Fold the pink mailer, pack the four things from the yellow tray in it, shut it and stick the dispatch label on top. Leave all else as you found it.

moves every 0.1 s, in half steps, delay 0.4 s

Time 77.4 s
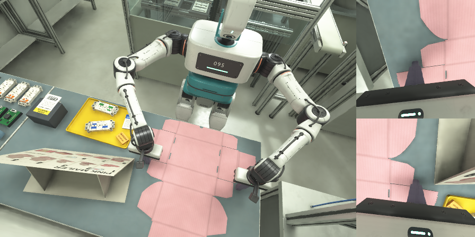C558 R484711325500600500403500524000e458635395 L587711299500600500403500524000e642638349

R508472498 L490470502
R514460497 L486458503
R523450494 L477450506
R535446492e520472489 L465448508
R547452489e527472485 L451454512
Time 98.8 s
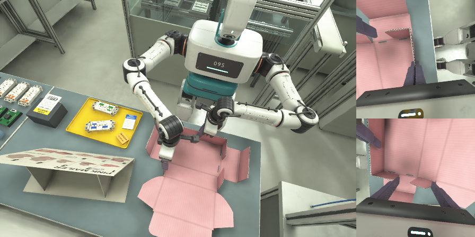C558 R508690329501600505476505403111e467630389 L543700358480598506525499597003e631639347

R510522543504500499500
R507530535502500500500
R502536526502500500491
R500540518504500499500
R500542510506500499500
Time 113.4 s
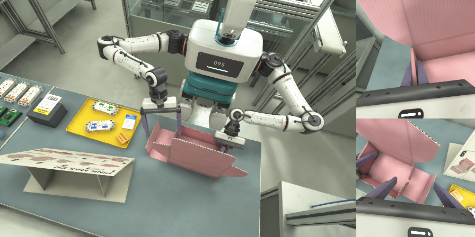C558 R498681346510589456402517511128e435633425 L566704314479558421405507530013e653656354

hold
hold
R499504496
R499506494
hold
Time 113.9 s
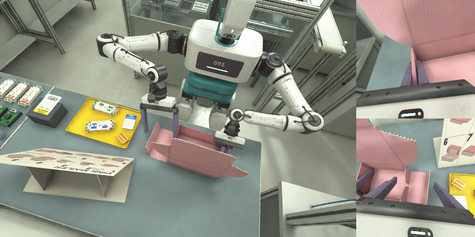C558 R496681347507587452407523528128e435632426 L566704314479558421405507530013e653656354

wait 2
R496528483500500498500
R495552470501500496500
R501556469501500498500
R507548471501500504500
R510550473502500508500
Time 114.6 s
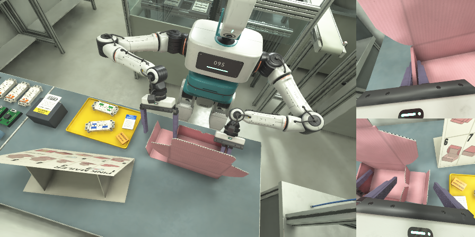C558 R496682346507587452407523527128e435634426 L566704314479558421405507530013e653656354

R509554471503500512500
R508564467503500514500e526510453
R506568464503500514500
R509550471503500512500
R516528480502500508500
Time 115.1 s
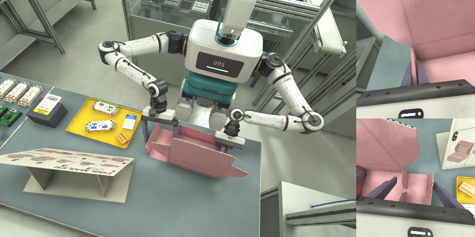C558 R498696338505588453406520528128e438639418 L566704314479558421405507530013e653656354

R512508489501500504500
R507492494
R509470494498498492500
R515452492497498486496
R524442490492498477500
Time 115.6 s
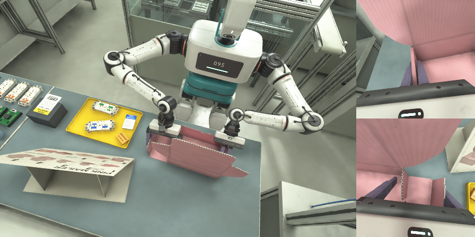C558 R500708332495589456405509529128e445641407 L566704314479558421405507530013e653656354

R536440487491498469500
R546444485488498460506
R555454482486498452490e476512537
R552472483482496445492e470526553
R548490484482494441486 L502530493
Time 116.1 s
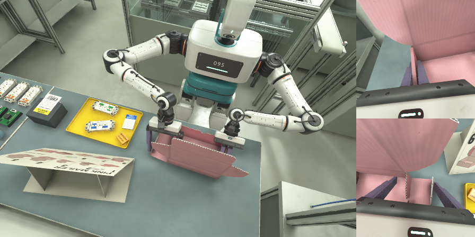C558 R502697331503588453406519529127e442638411 L566704314479558421405507530013e653656354

R542510486485494446500
R540524486491496455483
R541542484
R534558486501496485489
R518578491505498503500 L502530493
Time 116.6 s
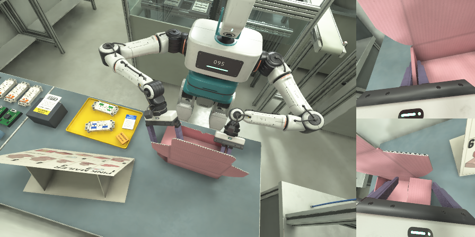C558 R508683330532575442419553525119e435641423 L566704314479558421405507530013e653656355

R510566491500502516486
R503530497495506524500
R504522499494508524493
R500524498491508523500
R500524500489506521490
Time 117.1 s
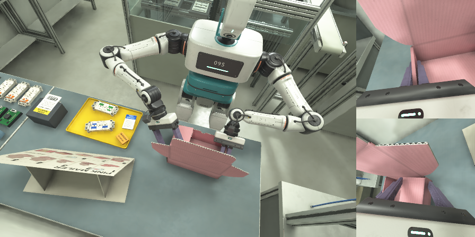C558 R513690328537573442422558524080e437645420 L566704314480558421405507530013e653656354

R496522501488508519500
R498520500488508517490e510508483
R494518501486508518491e509510486
R496518501487506515490e511510485
R494516501489504513500e510514489
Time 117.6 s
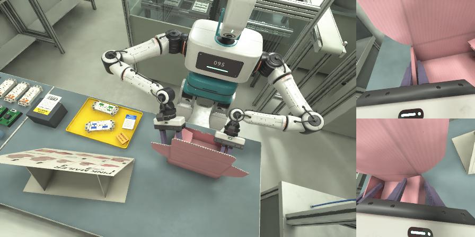C558 R512695329514573433412540526060e441646414 L566704314480558421405507530013e653656354

R490512502489504513490
R490512502488506519500
R490510500490506527500
R492506500494504536490
R490506500500502543476
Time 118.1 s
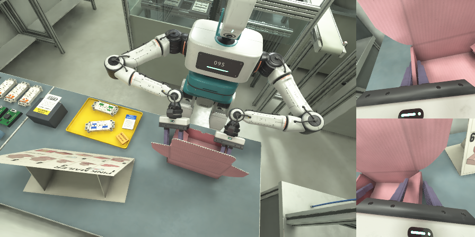C558 R511699329499565424408530526051e443649410 L566704314480558421405507530013e653656354

R486508501506502540500e537488458
R486508501507500529500e526488473
R487512499506500517500e511492487
R489514498504502507491e505500495
R491518498500502502491
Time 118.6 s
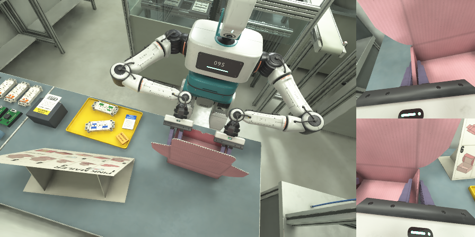C558 R509700330478556420404502528019e453650400 L566704314480558421405507530013e653656354

R493520498499504502492
R493526498497504505500
R495528495496504507500
R495530497
R495528497502504508496
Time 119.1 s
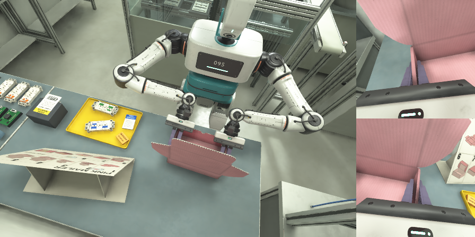C558 R508701331474554420404494527012e453650399 L566704314480558421405507530013e653656354

hold
hold
R497536497503504505508
R497546497505504505500
R495554497508504506500
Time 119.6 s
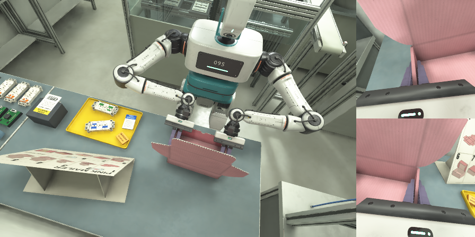C558 R508701331474552418404494527010e453651399 L566704314480558421405507530013e653656354

R495556497506504507508
R497554495501502506508
R497550495498500507508
R496544493492500508508
hold
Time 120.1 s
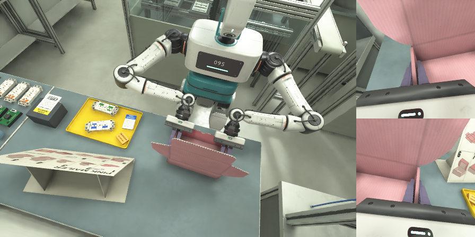C558 R508703331474556421404494528013e453651399 L566704314480558421405507530013e653656354

R496540491
hold
hold
R496540491487502507514 L502528491489496498515
hold
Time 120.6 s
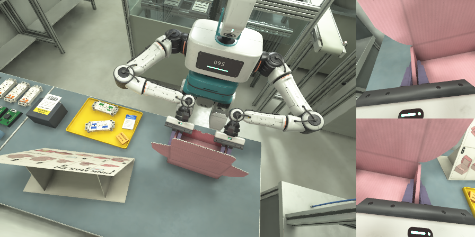C558 R508705332474560424404493527014e453651399 L566705314480558421405507530013e653656354

hold
hold
hold
hold
R492526492488504509500e516514488 L502518493
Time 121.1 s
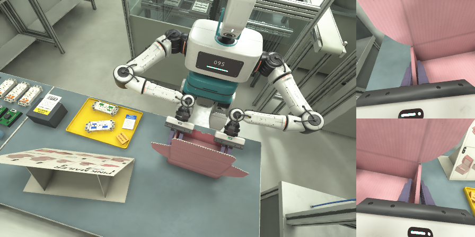C558 R508705332475560424404494526027e453651399 L566705314480558421405507530013e653656354

R492502492490504509500 L502504493
R494472491494504501500 L503478495497494503500e495492497
R498442492505506486500 L502450500514494505500e507466496
R504440501510504483500 L499442504520496507500e510458498
R505464503507500488500 L498464507514498505500
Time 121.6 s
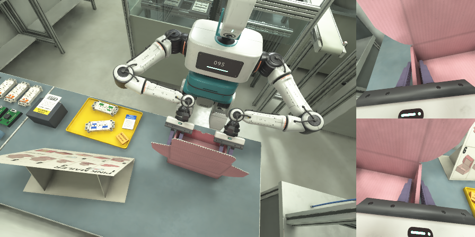C558 R508705332475561425404492526027e453650399 L566705314481559422405508530028e653656354

R502488500 L499488502505500503500
hold
L500500500
hold
hold
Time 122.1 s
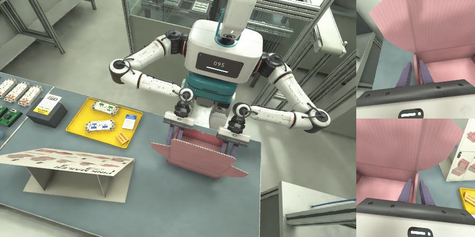C558 R508695331480569430404500528027e450644401 L566695315480568429404501528028e654649354

hold
hold
R501500504 L500502502
L503500503
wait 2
R500494502504500499508 L500496502502500500506
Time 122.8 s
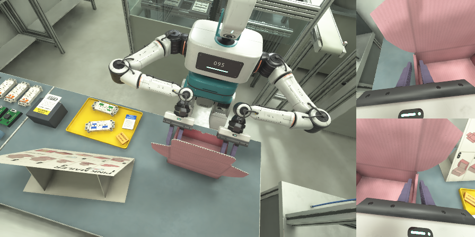C558 R508695332480568430404500528027e450644401 L566695315480567429404501528028e654649354

R501458512521500495500 L502470510515500494500
R494422526541494492514 L508440517528502489515
R462428538545472497500 L514432517533518484500
R426456545536450506504 L522440513531536482510
R403484542528438512500 L526454506522550482500
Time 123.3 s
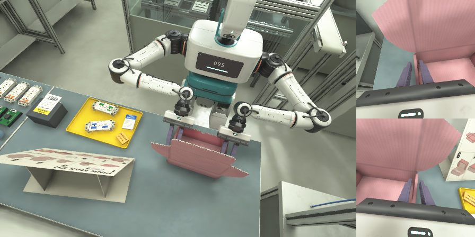C558 R508691333481573434404500528035e450641401 L567692316481571432404501528028e654647353

R394500540520432514505 L533470500515558484511
R390506539518430516500e453506604 L536482495511564485500
R390506539518430516505 L535484493509566486510
R390506539518430516500 L537486493507566486500e522494515
R389508541518430516505 L539488493507566486510e513490509
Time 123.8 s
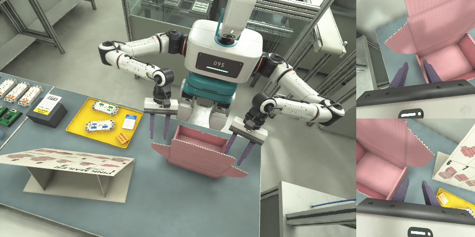C558 R489680344499590456402490482050e436635423 L573677319475587458420506560064e662637357

R387506542516430517500 L539488493507566486500
R386506540517430519505 L539486493507566486511
R386506540519430518500 L540482486504566485500
R384506540519430518505 L539478476504564485506
R382506541517430519500 L529470458505554486500
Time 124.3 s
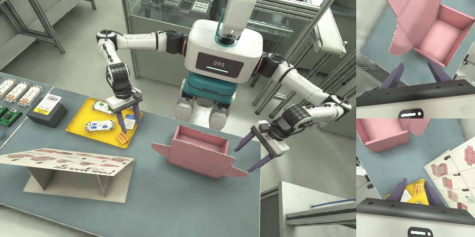C558 R458681355509596474436486424060e430637441 L583673317468593484472507596084e667636361

R388510539516434517500 L516464440504540491500
R414536529513450513500e501498496 L503462429501522494500
R445560518509468510500 L495464429
R469548509504482507500 L495478456
R486524503503492505500 L498494484498498499500
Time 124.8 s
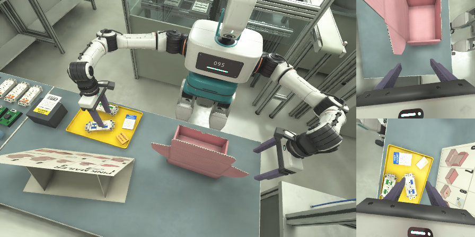C558 R427683366505600495497495400070e430637441 L592665308476597505525501597101e655631354

R498506500
hold
L500500498
hold
hold
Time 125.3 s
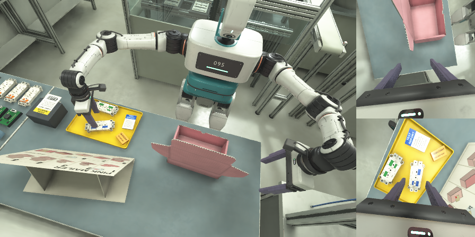C558 R419692368500600501514500401070e430638441 L591660299477597506528501596101e645626351

hold
hold
R500498500 L500498498
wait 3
R500530498500500500495
R500560498
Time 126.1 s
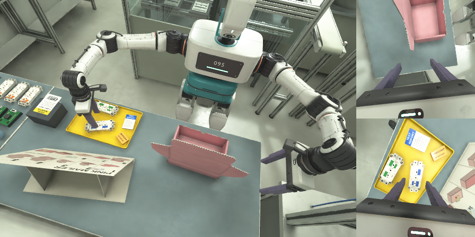C558 R419692369500600500514500401070e430638441 L591660298477597505528501596101e644626351

R500570500
R500560500498500500505
R500544500
R500530502
R500518500
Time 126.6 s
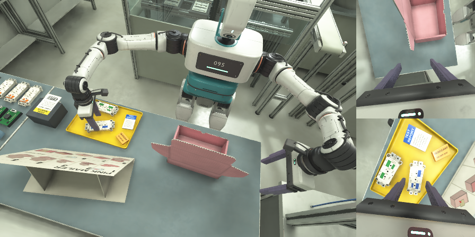C558 R419702368500600501514501401065e430641442 L591660298477597505528501596101e644626351

R500508500500500500475
hold
R500502500
hold
R500500500
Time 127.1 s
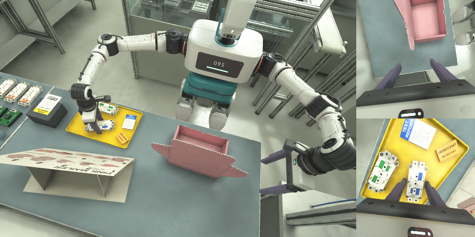C558 R419710368500600500514500401065e430643443 L591660298477597505528501596101e644626351

R500490500
R502472500
R504432499500502500500
R514400497500506500500
R551412488500524500500e504470485
R587442479500542500500
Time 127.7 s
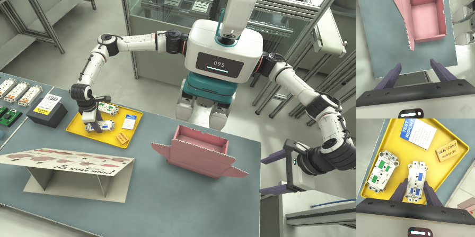C558 R419709368500600500514500401052e430642443 L591660298477597505528501596101e644626351

R607466474500550500500
R613478473500552498500 L500500500
R615484474501554498500
R615486474501556498500
R615484472500556500500e520484446
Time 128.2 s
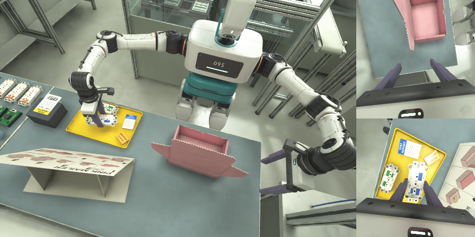C558 R432690365499600500491500400052e431637438 L591660298477597505528501596101e644626351

R615484472500554500500
R615482472500554498500
R613486473500554498500
R612490471500550498500
R614494468500548498500e551482430
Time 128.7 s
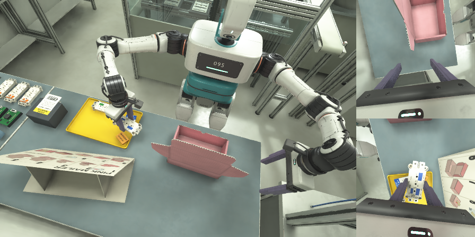C558 R464685358499600500443499418052e436634423 L591660298477597505528501596101e644626351

R613496466500544500500
R613498466500542500500
R613502464500542498500
R611502465498542499500
R611502465498540500500e581490445
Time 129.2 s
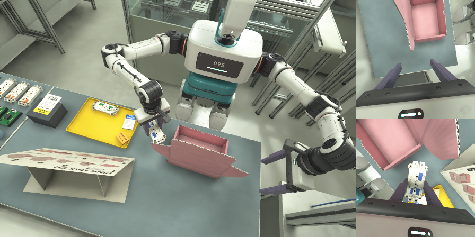C558 R495683350500600500412500453052e449630404 L591660298477597505528501596101e644626351

R613502464498540500500e591486449
R613502464498540499500e596490454
R611500465498540499500e602492461
R605500466498540499500e602494469
R595500469498536499500e596496479
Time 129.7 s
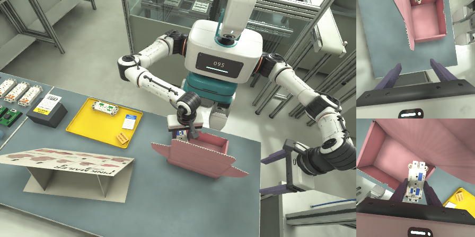C558 R526684341499600501400499491052e472628387 L591660298477597505528501596101e644626351

R563500479498522499500e565498488
R528498489498510499500
hold
R500498498500500500500
hold
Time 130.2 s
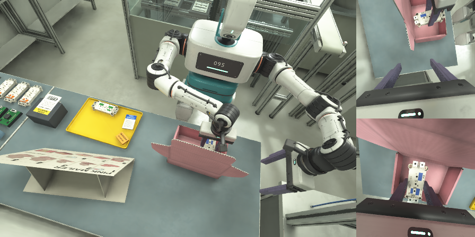C558 R554684332500600500403500526052e498626379 L591660298477597505528501596101e644626351

hold
R496530501
R496562499
R498574499
R500570500
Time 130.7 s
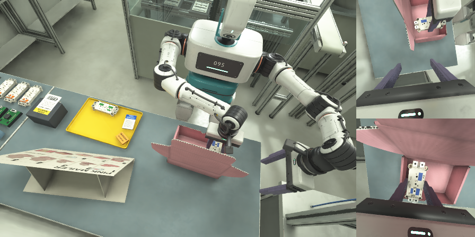C558 R556684331500600500404500528052e499627379 L591660298477597505528501596101e644626351

R500564500e494528499
R500556500
R500540500
R500524500
R500512500
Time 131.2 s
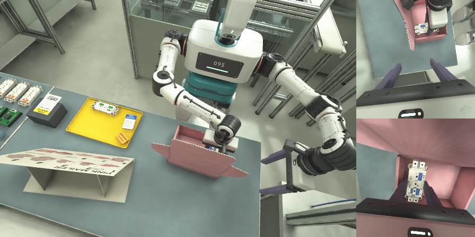C558 R556701331500600500404500528052e497636378 L591660298477597505528501596101e644626351

R500508500500500500514
R500502500500500500507
hold
hold
hold
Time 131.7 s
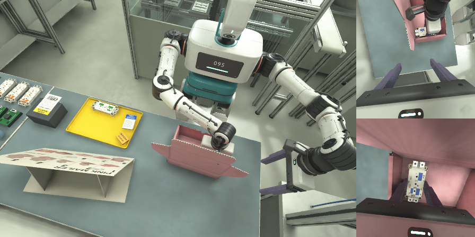C558 R556710331500600500404500528052e497640378 L591660298477597505528501596101e644626351

hold
R500498500
R500486500
R500464500
R498428500
R495400503500498500500e499444504
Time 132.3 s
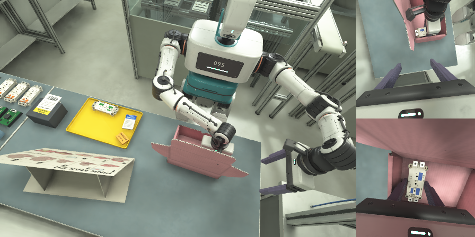C558 R556710331500600500404500528059e497640378 L591660298477597505528501596101e644626351

R474396510500490500500
R446412521502482500506
R415448533502472500500
R397480541500466500510
R390496545500464500500e392502540
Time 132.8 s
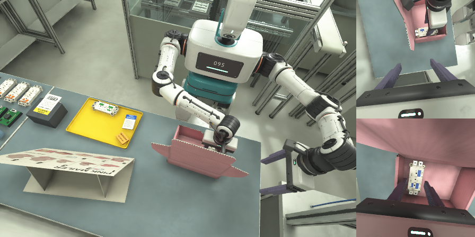C558 R555692331500600499404500526059e495629379 L591660298477597505528501596101e644626351

R390500545502462501504e399504549
R390502545502462501500e408506553
R388502546502464501504
R388500546502464501500
R390500545502462501505
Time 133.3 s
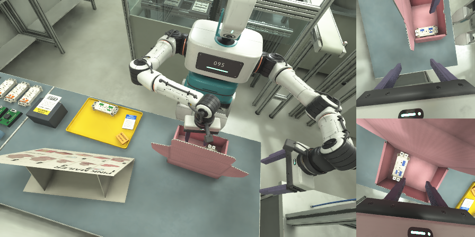C558 R529682341501600499400501498074e468627389 L591660298477597505528501596101e644626351

R390504547502458501500
R390510549502452501508
R393516551502442500500e443514588
R395522552502430500509
R398526556500424502500
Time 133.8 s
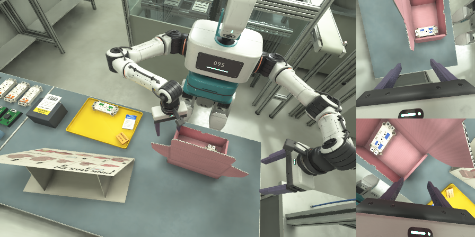C558 R499682354500600499407500462082e445631408 L591660298477597505528501596101e644626351

R400530555500422502508
R404530552500422502500
R413526548500430502500
R444516532500454502500
R475508514500478500500
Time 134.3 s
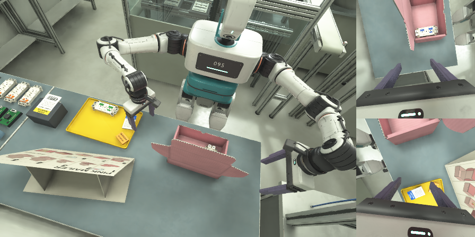C558 R470688368501600499446500416107e432637434 L591660298477597505528501596101e644626351

hold
hold
R500500500500500502500
hold
R500504500500500500492
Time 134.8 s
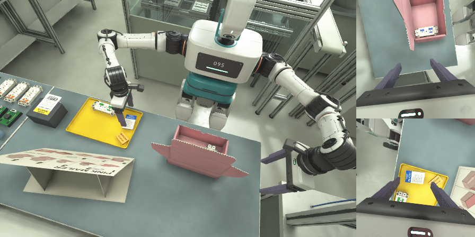C558 R454692377501600499488499401107e429640447 L591660298477597505528501596101e644626351

R499530502
R497558505
R499566504
R500560502500500500500e499506504
R500544500
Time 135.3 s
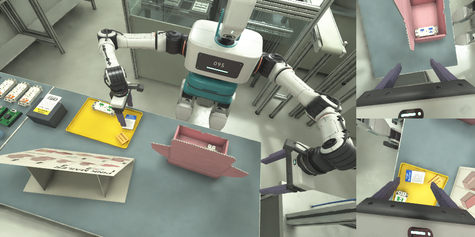C558 R454693376500600499488499401107e429640447 L591660298477597505528501596101e644626351

R500528500
R500518500
R500510500500500500477
hold
hold
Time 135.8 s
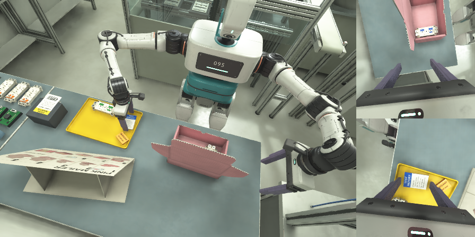C558 R454708377500600500488500401099e429643448 L591660298477597505528501596101e644626351

R500500500
hold
hold
R500498500
R500488500
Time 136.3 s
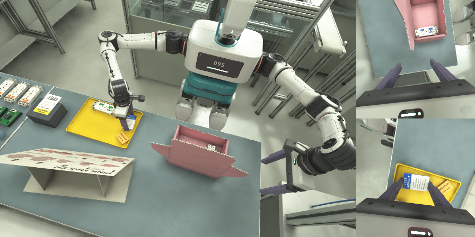C558 R454710377500600500488500401085e429643448 L591660298477597505528501596101e644626351

R500472498
R503434497
R513404493
R542412478500504500500
R573438460502506500500
R590458447502508501500e523474406
R597468443500508500500
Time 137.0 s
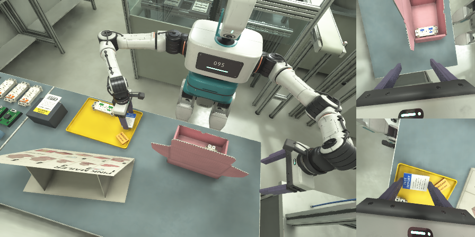C558 R454700377500600499488499401085e429640447 L591660298477597505528501596101e644626351

R601474443500508500500
R602480444500506498500
R604488444498506499500
R604496446498506499500
R604502446498506500500e569486418
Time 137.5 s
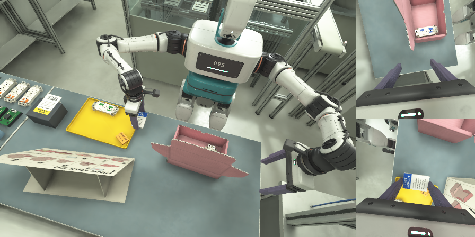C558 R476685365500600501482500402085e436634422 L591660298477597505528501596101e644626351

R604506446500506500500e571486427
R599506449498506499500
R588504456498506499500
R558504469
R527502485
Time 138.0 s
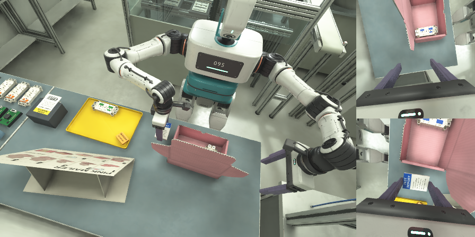C558 R505683350499600501476501403085e454631398 L591660298477597505528501596101e644626351

hold
R500500500
hold
hold
R498532500
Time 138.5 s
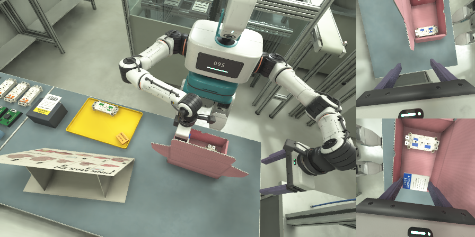C558 R521684342500600500473500404085e465631390 L591660298477597505528501596101e644626351

R498564500
R498578500
R500574500e494530501
R500566500
R500556500
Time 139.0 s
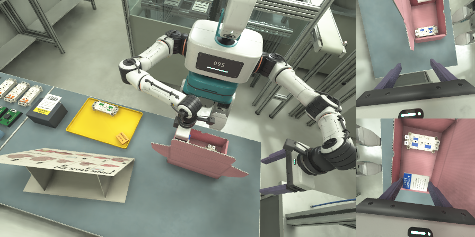C558 R521691342500600500473500404085e465634390 L591660298477597505528501596101e644626351

R500542500
R500526500
R500514500
R500508500500500500514
R500504500500500500510
